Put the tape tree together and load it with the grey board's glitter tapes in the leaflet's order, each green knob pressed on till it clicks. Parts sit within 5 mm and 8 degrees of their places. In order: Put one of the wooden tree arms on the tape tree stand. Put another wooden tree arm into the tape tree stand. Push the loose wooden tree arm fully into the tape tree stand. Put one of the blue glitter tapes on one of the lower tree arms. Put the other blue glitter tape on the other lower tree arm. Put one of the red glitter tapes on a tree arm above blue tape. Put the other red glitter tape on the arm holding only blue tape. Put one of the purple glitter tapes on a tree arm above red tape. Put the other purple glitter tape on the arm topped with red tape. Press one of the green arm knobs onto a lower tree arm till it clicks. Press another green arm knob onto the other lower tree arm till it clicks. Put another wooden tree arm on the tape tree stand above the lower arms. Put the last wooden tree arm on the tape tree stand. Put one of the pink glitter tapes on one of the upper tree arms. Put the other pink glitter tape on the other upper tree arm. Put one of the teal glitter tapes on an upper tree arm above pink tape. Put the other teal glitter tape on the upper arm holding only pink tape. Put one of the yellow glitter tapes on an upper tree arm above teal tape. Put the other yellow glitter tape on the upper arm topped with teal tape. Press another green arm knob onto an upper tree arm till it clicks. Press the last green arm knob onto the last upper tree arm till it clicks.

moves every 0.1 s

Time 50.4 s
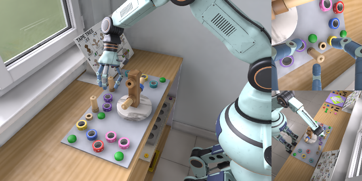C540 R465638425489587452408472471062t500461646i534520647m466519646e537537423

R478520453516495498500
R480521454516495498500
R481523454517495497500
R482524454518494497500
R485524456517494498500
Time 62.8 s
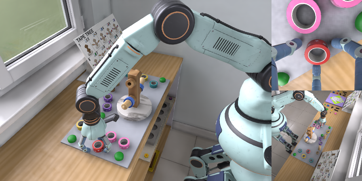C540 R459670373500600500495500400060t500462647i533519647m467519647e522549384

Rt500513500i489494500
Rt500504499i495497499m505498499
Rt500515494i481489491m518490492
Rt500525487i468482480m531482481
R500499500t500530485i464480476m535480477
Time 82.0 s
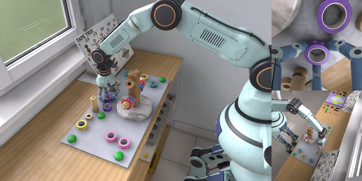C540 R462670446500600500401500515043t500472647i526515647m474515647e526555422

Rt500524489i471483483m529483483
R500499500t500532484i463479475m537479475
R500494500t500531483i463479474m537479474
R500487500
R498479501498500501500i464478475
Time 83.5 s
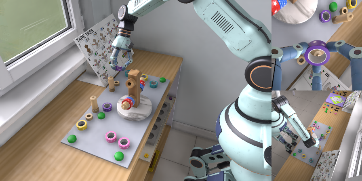C540 R478634463477586454403481513038t500475645i523514645m476514645e547539440

R543498522483497509500
R542503519484497508500
R542507516484498508500
R540510512484498509500
R537513506484497509500
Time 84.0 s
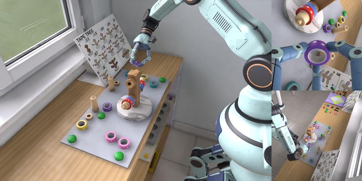C540 R500635472467564430406469517038t500475645i523514645m476514645e557546455

R532516499483497508500
R524518492484497508500
R514517484485498508500
R505515479486498507500
R499512480489498505500
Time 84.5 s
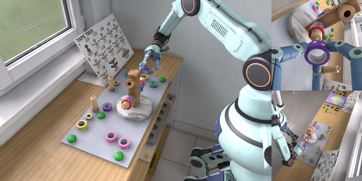C540 R511643466463536414411461523038t500475645i523514645m476514645e560560464

R496508485493499504500
R497503492496499502500
hold
R500500500500500500500
hold
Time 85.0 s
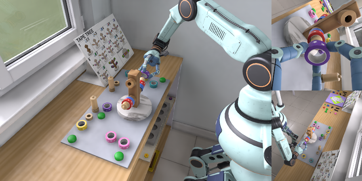C540 R510645462463528411412460524038t500475645i523514645m476514645e559564465

R500500499
R497503494501500499500
R495505489502500499500
R495504487
R495504488
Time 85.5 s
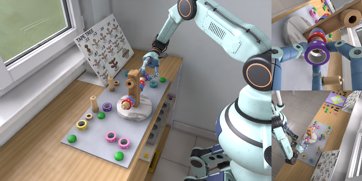C540 R508647458463530412412460524038t500475645i523514645m476514645e557563463

R495504488
R494504487
R495503488501500500500
R496503491
R498502496
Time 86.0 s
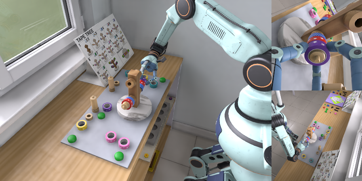C540 R505648452463531412412459523038t500475645i523514645m476514645e554561461

R499501498
Rm537478473
hold
Rt500523489i471482483m530482482
Rt500508497i489494496m511493496
Rt500499500i501500500m499500500
Rt500497500i502501500m498502500
Rt500496500i504502500m496502500
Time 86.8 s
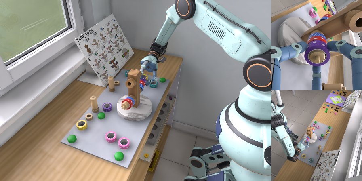C540 R505649452463531412412460523043t500472645i526515646m474515646e554561461

Rt500489500i509505500m492505500
Rt500489501i509505501m491505501
Rt500492501i506503501m494503501
hold
hold
R501500501
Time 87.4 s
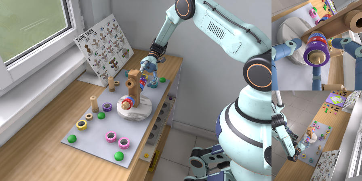C540 R505649451463531412412460523063t500461646i534520647m466520647e554561461

R503498507
R506495515
R508492521503498499500
R507489525507496499500
R499485524511494498500
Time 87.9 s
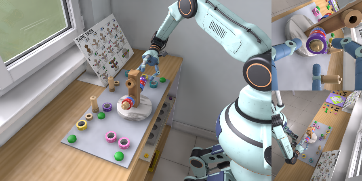C540 R508645461467537413410459517063t500461646i534520647m466520647e557561463

R491484522514492497500
R481483517516491497500
R474485510516492497500
R469487504516492497500
R466491498516491498500
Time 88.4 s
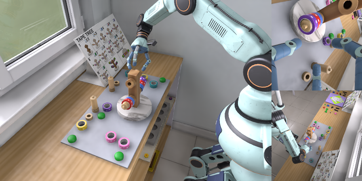C540 R496638468483563424408463491063t500461646i534520647m466520647e552555456

R464495491516491498500
R463498486516492497500
R464502480516492497500
R466507476516491497500
R467511472517491497500
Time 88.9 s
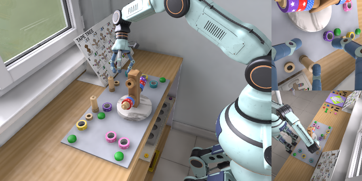C540 R478639459498583444410475466063t500461646i534520647m466520647e540553444

R470514469516492498500
R473517466516491498500
R475519465517491497500
R478521465517492497500
R481523464516492498500
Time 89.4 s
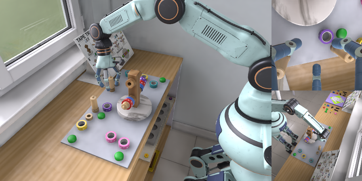C540 R464650441509596472416492446063t500461646i534520647m466520647e530552427

R485522466515492498500
R489519470514492498500
R494513480511494498500
R496508489508496499500
R498503496505498499500
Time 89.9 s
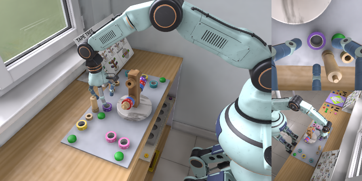C540 R460657430514599493423507437063t500461646i534520647m466520647e524553415

R500501499
hold
hold
R501506500
R502513499
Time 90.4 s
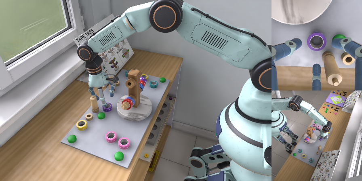C540 R460659430515599494423508437063t500461646i534520647m466520647e523554414

R503519499
R503522499
R503520499
R503516499
R502510499
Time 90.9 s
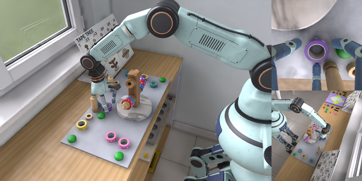C540 R462669429515599494423508437063t500461646i534520647m466520647e522559415

hold
hold
Rt500505500i495497500m505497500
Rt500511500i489494500m510494500
Rt500511500i489494500m510494500
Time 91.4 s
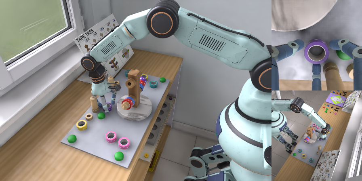C540 R462669429515599494423508437049t500468646i528516647m471516646e522559415

Rt500505500i497498500m504498500
Rt500508497i489493495m511494496
Rt500520492i474485486m525486487
Rt500531484i462478473m537479474
Rt500531483i462479473m537478473
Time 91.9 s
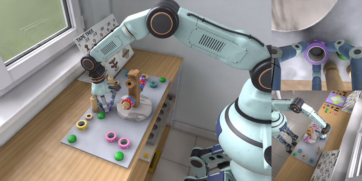C540 R462669429515599494423508437039t500473645i524513645m476514645e522559415

R499499500m537479474
R499493501
R498486501t500529484m536478474
R498479502t500529485
R498473502
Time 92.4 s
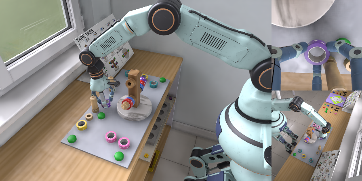C540 R461663430514599494423508437038t500474645i523514645m476514645e523556414

R499463502503498497500
R500456501507496494500
R501453498511494491500
R502453495513494489500
R504456491514493488500
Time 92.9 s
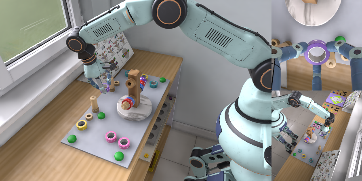C540 R462639430527595512431528434038t500474645i523514645m476514645e524548408

R506462487514493488500
R509469483514494488500
R511478479514494488500
R513488475514493488500
R514497472514493488500
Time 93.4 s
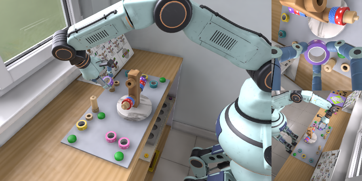C540 R468626420542581540448558437038t500474645i523514645m476514645e523546396

R514505472514493488500
R513511473514494488500
R513516473513494488500
R512519474513494488500
R512520477513494489500
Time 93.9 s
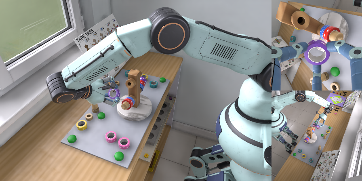C540 R476632406552558563470581450038t500474645i523514645m476514645e519555382

R511521478513493489500
R510521480514493489500
R510522481514494489500
R508520484513494489500
R506516488511494490500
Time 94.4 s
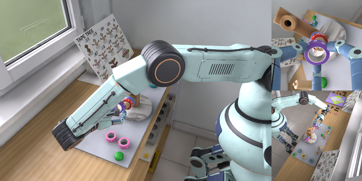C540 R480642396552530580493595470038t500474645i523514645m476514645e516573369

R505511493509496493500
R503506496507497495500
hold
R500501500501499499500
hold
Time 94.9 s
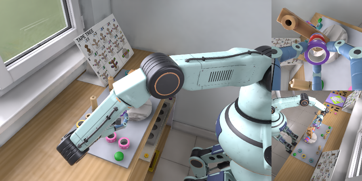C540 R481644395550520584500597478038t500474645i523514645m476514645e515581366

hold
R503502506499497501500
R506504512497495502500i462480473m536477474
R506504514
R505504513499499501500
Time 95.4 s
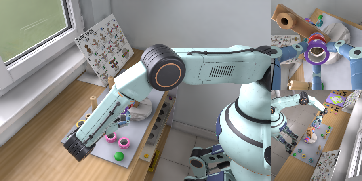C540 R484646400546522586499597475038t500474645i523514645m476514645e516575367

R505504512
R505504513
R505503512
R504503509
hold
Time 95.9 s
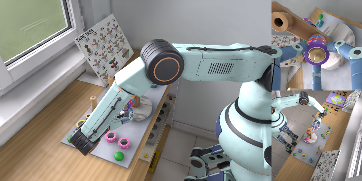C540 R486648406545523586499597475038t500474645i523514645m476514645e515573371

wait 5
Rt500515494i479488490m521487490
Rt500500499i499500500m501500500
Rt500498500i502501500m498501500
R501500502t500497500i503502500m497502500
Rt500492500i508505500m493504500
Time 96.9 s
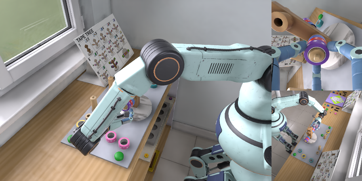C540 R486648406545523586499597475044t500471645i525516646m473515646e515573371

Rt500489501i510505500m492505500
Rt500492501i507504501m494504501
Ri504501501
R498499496
R495497489
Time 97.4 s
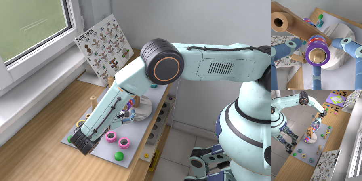C540 R486648405545523586499597475063t500461646i534520647m466520646e515573371

R493495484498501502500
R493494483496503506500
R493494484493505509500t500500501
R494496483490506511500
R495498482489507512500
